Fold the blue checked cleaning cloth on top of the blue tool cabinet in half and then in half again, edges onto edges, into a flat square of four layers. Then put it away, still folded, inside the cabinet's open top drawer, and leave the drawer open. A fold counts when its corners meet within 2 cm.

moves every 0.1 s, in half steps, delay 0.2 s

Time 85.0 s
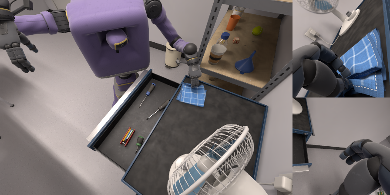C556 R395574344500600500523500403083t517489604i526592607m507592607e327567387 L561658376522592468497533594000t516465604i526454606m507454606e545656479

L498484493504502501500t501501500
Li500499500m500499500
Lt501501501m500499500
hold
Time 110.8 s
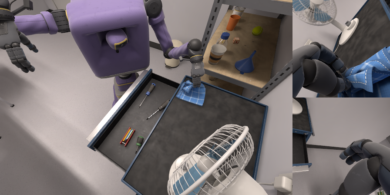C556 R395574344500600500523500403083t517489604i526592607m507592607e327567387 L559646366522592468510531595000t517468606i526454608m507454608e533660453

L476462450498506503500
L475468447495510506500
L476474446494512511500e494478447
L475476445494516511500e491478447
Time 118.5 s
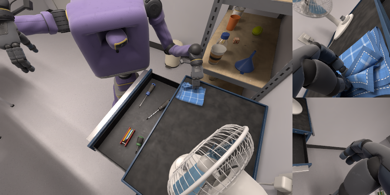C556 R395574344500600500523500403083t517489604i526592607m507592607e327567387 L562660375517593468509531595000t517468606i526454608m507454608e534662468

L483448461500502500500
L476448450502506504500e513480429
L475452442504512508500e515474420
L471454434504516511500
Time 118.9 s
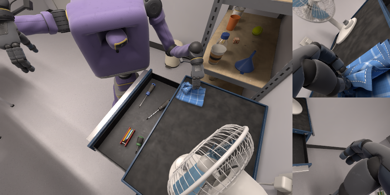C556 R395574344500600500523500403083t517489604i526592607m507592607e327567387 L559650366517593468510531595000t517468606i526454608m507454608e537658456

L470460431504516511500
L471478434501512508500
L470498438501508506500
L472514442
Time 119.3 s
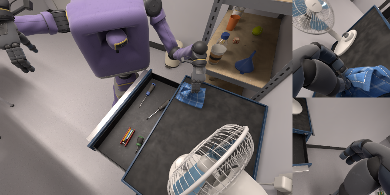C556 R395574343500600500523500403083t517489604i526592607m507592607e327567387 L553642353507595469517529594000t517468606i526454608m507454608e540653442

L474524446
L476530450
L480530461
L497514498495500496500
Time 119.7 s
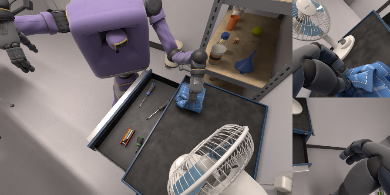C556 R395574344500600500523500403083t517489604i526592607m507592607e327567387 L547644340504595470520529594000t517468606i526454608m507454608e537650433

L513496536492500491500
L522488556490500490500
L522490556492502491500e508518542
L520494552496500492500
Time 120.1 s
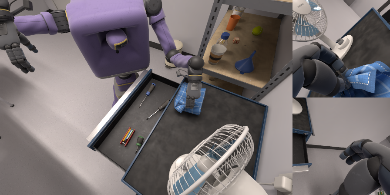C556 R395574344500600500523500403083t517489604i526592607m507592607e327567387 L546647339508594466521531593000t517468606i526454608m507454608e536652437

L520496549499498494500
L521498547500496497500
L520502546501496498500
L518502548501496498500
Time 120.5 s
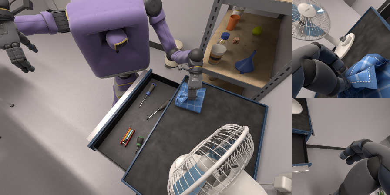C556 R395574344500600500523500403083t517489604i526592607m507592607e327567387 L551647350513592464522533592000t517468606i526454608m507454608e538655446

L518504545501496498500
L518506542501496498500
L516510538503494500500
L512514533504492501500
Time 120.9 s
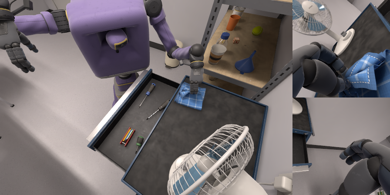C556 R395574344500600500523500403083t517489604i526592607m507592607e327567387 L555648359515592465520532593000t517468606i526454608m507454608e539657452

L511518529504492501500
L509520525504492501500
L510522520502492501500
L508522516502496501500
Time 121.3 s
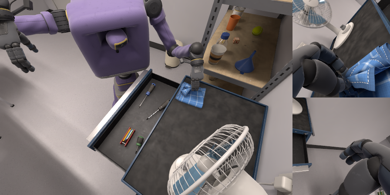C556 R395574344500600500523500403083t517489604i526592607m507592607e327567387 L558651366517593468515530594000t517468606i526454608m507454608e539659459

L506522515
L504520514
L503520512
L501510508
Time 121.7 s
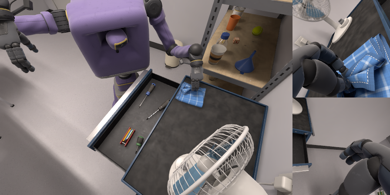C556 R395574344500600500523500403083t517489604i526592607m507592607e327567387 L560657369517594470511528595000t517468606i526454608m507454608e537660463

hold
hold
hold
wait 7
L500500503506498502500t501483494e499500489
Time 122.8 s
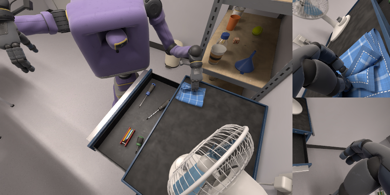C556 R395574344500600500523500403083t517489604i526592607m507592607e327567387 L560659371517594470511528595000t517468606i526454608m507454608e536661465

L500504503513498503500t501491496i500505496m500502497e504496482
L499502504516498502500t500503499i500494498m500492499
L501498506517496501500t500511500i500487499m500489499
L502496507517496501500t500513500i500487499m500487499
